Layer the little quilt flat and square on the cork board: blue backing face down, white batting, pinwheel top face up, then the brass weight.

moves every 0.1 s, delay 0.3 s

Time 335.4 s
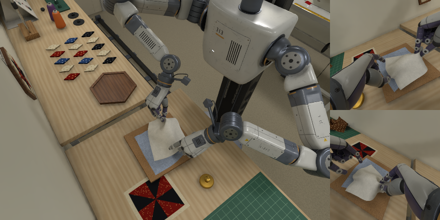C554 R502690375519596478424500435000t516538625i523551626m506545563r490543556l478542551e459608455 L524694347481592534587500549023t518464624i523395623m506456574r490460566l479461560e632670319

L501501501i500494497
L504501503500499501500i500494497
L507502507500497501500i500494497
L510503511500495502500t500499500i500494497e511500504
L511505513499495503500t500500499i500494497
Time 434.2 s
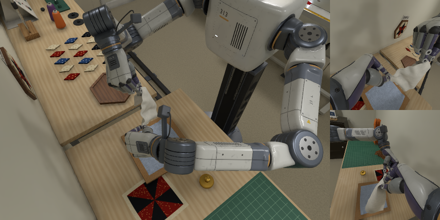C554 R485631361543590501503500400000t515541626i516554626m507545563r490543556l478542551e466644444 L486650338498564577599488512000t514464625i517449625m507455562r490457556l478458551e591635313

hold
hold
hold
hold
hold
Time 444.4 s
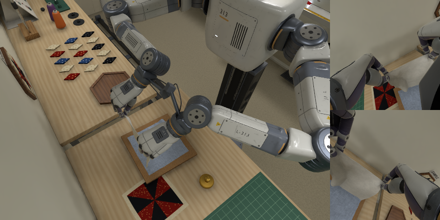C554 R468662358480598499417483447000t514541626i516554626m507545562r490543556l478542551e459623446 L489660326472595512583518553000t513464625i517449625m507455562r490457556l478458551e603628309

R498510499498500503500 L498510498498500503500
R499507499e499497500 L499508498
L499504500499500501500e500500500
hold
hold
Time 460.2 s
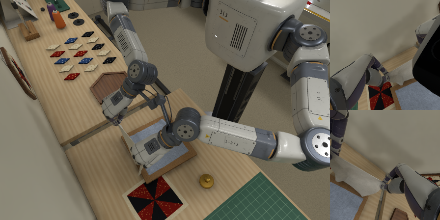C554 R462669355488599504416492446000t514541626i516554626m507545562r490543556l478542551e460605443 L486668324477595522584508554000t513464625i517450625m507455562r490457556l478458551e599630310

R508503506 L511505506
R513502509500500499500 L514505508500500499500
R517502511 L516504510
R519503512501500498500 L517505511501500498500
R521504513 L518506511
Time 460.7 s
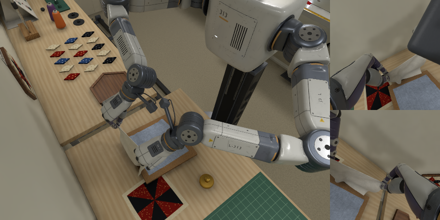C554 R463672356488599504416492446000t514541626i516554626m507545562r490543556l478542551e460606443 L489671326477595523584507553000t513464625i517450625m507455562r490457556l478458551e603631309

R522505513 L518507511501500499500
R522506513501500499500 L518509510
R520509512 L517511510
R517512512 L516512509e513502500
R514513511500500501500 L514513509
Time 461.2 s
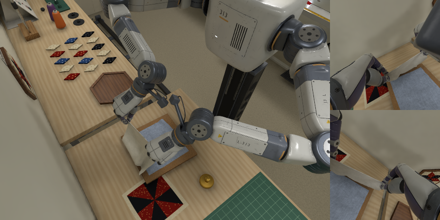C554 R472674361490599505416494446000t514541626i516554626m507545562r490543556l478542551e460607444 L497674331479595524584506553000t513464625i517450625m507455562r490457556l478458551e609633309

R513513510499500502500 L513513508499500501500
R514514509499500502500 L513514508498500502500
R516514508498500503500 L514514508498500504500
R516515508497500504500 L514515508498500504500
R512512507498500504500 L512512507498500504500
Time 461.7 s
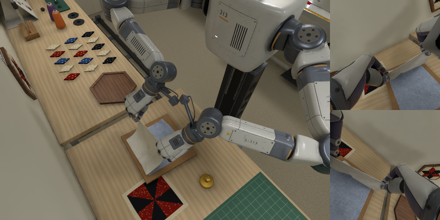C554 R480679367489599505416493446000t514541626i516554626m507545562r490543556l478542551e460610443 L504680336478595523584507553000t513464625i517450625m507455562r490457556l478458551e616635310

R508509505498500503500 L509509505498500503500
hold
R501502501
L500500500
hold
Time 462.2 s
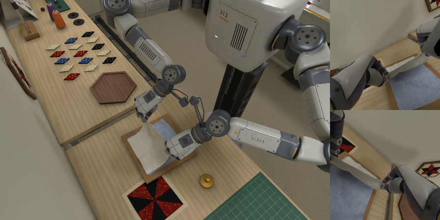C554 R486685370483599501417486447000t514541626i516554626m507545562r490543556l478542551e461614440 L510686339472594520584514553000t513464625i517450625m507455562r490457556l478458551e622639311

hold
R504502502500500501500 L504502501499500501500
R507504503499500502500 L508504503499500502500
R511506504498500502500 L511505504498500503500
R510506503498500503500 L511504504
R509506504 L509505504498500502500
R507505503499500503500 L507504503499500502500
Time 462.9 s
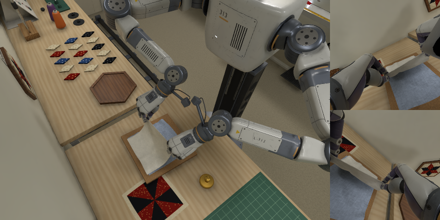C554 R487686370482598500417484447000t514541626i516554626m507545562r490543556l478542551e462615439 L512687339471594519583515553000t513464625i517450625m507455562r490457556l478458551e625640312

R504503502 L504503502499500502500
R503501501 L502501502
R501500501 L501501501
hold
hold
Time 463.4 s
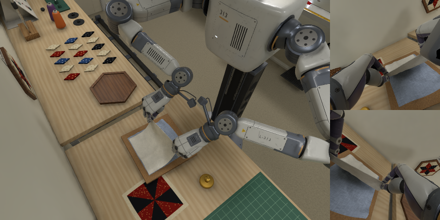C554 R491688372478597498417480447000t514541626i516554626m507545562r490543556l478542551e463617436 L515688341467593517583520553000t513464625i517450625m507455562r490457556l478458551e628641313

hold
R501504500499500501500 L501503501499500501500
R502507501498500502500 L502506501499500502500
R504511503498500503500 L504510503498500503500
R505512503497500504500e506503490 L505511503497500504500
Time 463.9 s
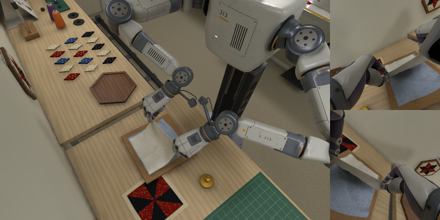C554 R491688372478597498417480447000t514541626i516554626m507545562r490543556l478542551e463617436 L515689341467593516583520553000t513464625i517450625m507455562r490457556l478458551e628642313

R506514504497500505500e509500485 L507513505497500505500
R507515504497500505500 L508515505497500506500
R508516505497500505500 L509517506497500505500
R508516505497500505500 L509516506497500505500
R507515505497500505500 L508515505497500505500
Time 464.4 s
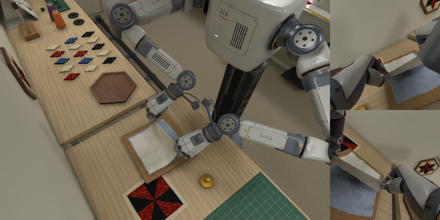C554 R493695373471595493419472448000t514541626i516554626m507545562r490543556l478542551e466619431 L518694343460591512581528551000t513464625i517450625m507455562r490457556l478458551e633646316

R507514504498500504500 L508514504498500504500
R506512503498500503500 L506512503498500503500
R504510502 L504510503
R502506501
hold
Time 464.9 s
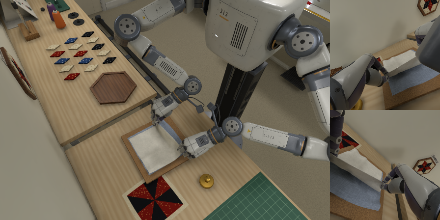C554 R497702375464593489421464450000t514541626i516554626m507545562r490543556l478542551e470626427 L521701345454588508579536550000t513464625i517449625m507455562r490457556l478458551e638651320

hold
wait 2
R499500501i503481493 L500501500
R498500502t502512496i502488496m500499503r499499502l500499501 L499501501t503488496i501509496m500501503r500501502l500500501e498499498
Rt501498499i499502499m500499506r500499503l501499503 Lt502499499i499495500m500502507r500501503l501502505
Rt500489499i497512500m500499510r500498508l501497506 Lt502507499i498483501m500500508r500502508
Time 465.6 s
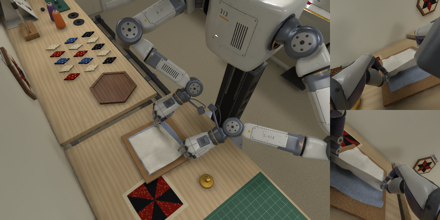C554 R497703375464593489422463450000t514541626i517553626m507545562r490543556l478542551e471627427 L522703345454588508579537550000t513464625i517449625m507455562r490457556l478458551e638652321

Rt501489498i497516499m500500509r500499505l501498507 Lt502508499i498483500m500500506r500501505l501502506
Lt501508500i499487498m500500505
Ri500505499r500500502l500500502 Lt501504500i500496499m500500502r500500502
Rt500499500l500500501 Lt500501500m500500502l500500502
Rr500500502 Lr500500502l500500501
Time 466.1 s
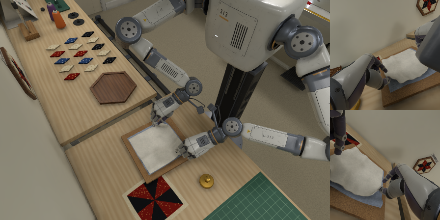C554 R497703376464593489422463450011t515529624i515565625m507544574r490541563l479539558e470627427 L522703346454588508579537550011t515472624i515434625m507456572r490459563l479461558e638652321

Li500501500
Rr500499501 Lr500501501
Rr500499501
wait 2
R501500502500500499500 L502500501501500499500
R503500504499500497500 L504500502501500498500
R504500507499499494500 L506500503502500496500
R505500509499498492500 L508500505503500495500
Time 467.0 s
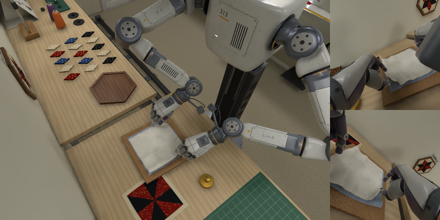C554 R497703376465593489421464450013t515527624i515566625m507544575r490540566l479539559e470627427 L522703346454589509579536550012t515473624i515434625m507456574r490460566l479461560e638652321

R506500509500498491500 L508500505504500494500
R506500509500498491500 L508500505504500494500
R507500507500499490500 L506500503504500493500
R506500507500499490500 L507501503504500493500
R507500507500499490500 L506501503504500492500
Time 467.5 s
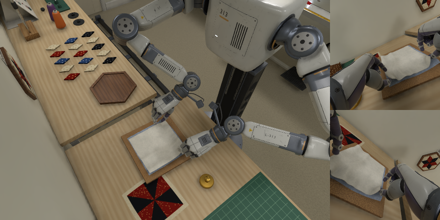C554 R500703380476596487419473448013t515527624i515566625m507544575r490540566l479539559e466626433 L526703348461591513581527552012t515473624i515434625m507456574r490460566l479461560e638649319

R507501507500499490500 L506501503504500492500
R506501506500499489500 L504501503505500491500
R505501506500499489500 L504502502505500491500
R504501506500499489500 L503501502504500491500
R504501505501500489500 L503500502503500491500
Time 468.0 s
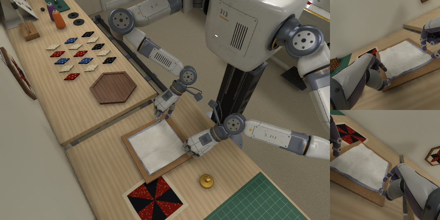C554 R504704383493599487416487447013t515527624i515566625m507544575r490540566l479539559e463625440 L529704349473594519584513553012t515473624i515434625m507456574r490460566l479461560e636646317

R504501504501500489500 L502500502504500491500
R503500504500500489500 L502500501504500492500e489492494
R502501504500500490500 L501501500503500492500
R502500503500500492500 L501500500502500493500
R502500501500500493500 L500500501502500494500
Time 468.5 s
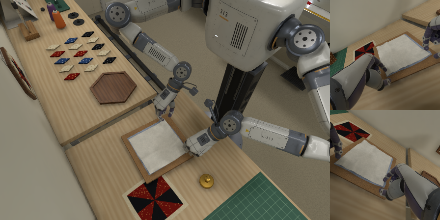C554 R507704386513598487416505447013t515528624i515566625m507544575r490540566l479539559e459624448 L531704351488596526584496554012t515473624i515434625m507456574r490460566l479461560e632643315

R502500500500500495500 L501500500502501496500
R501500500 L500500500
hold
hold
R498494499t500491500i499509500 L499493498499499501500t500509500i500491500
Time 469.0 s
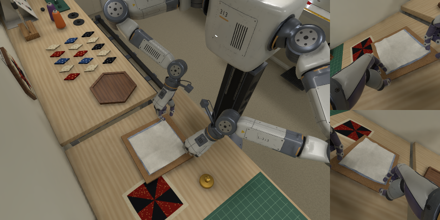C554 R508704386522597488416512447013t515528624i515566625m507544575r490540566l479539559e457624453 L531704351496596529584488553012t515473624i515434625m507456574r490460566l479461560e629642313

R497488499499499500500 L498486495
R494480498498498500500 L497479489498498502500
R493478498497497500500 L496478485498498503500
R492479496496497500500 L494481481
R492482496497497500500 L493487478499499502500
R492486496497498499500 L493492474498499502500
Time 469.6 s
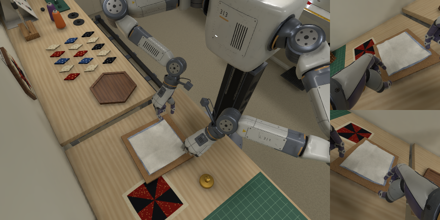C554 R506698386522597486417511445026t515519624i515575625m507544575r490540566l479539559e456619456 L530698347493596527583491555025t515481624i515425625m507456574r490460566l479461560e630639313

R493487496497499499500 L493493471498499502500
R494489497496499499500 L493494469498499502500
R494489496496499500500e498491508 L492494469498499502500
R493489496497499500500 L493495468
R494489495497499499500 L493497467498499501500
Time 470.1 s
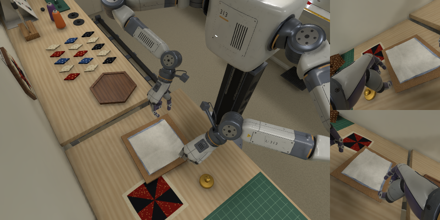C554 R503691384523596482419508442026t515519624i515575625m507544575r490540566l479539559e455615462 L527693336489596524583495556026t515481624i515425625m507456574r490460566l479461560e632635312

R493489495497499499500 L494499467498499502500e500493498
R493489495496498499500 L494500468497499502500
R492488495496498500500 L494501467498499502500
R492488495496499500500 L494504467498499503500
R492488495496499500500 L495508467498498503500
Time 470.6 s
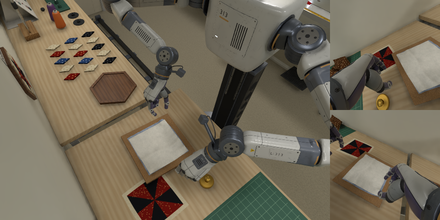C554 R499685381525594476421505439026t515519624i515575625m507544575r490540566l479539559e454611466 L523692318486597521582499558026t515481624i515425625m507456574r490460566l479461560e632632311

R491488495496499499500 L496512467498498503500
R490487494495498499500 L495514469498498503500
R490487493495498499500 L495516472498498503500
R489487493496498498500 L495518478498498502500
R488487492496497498500 L496520482498499502500
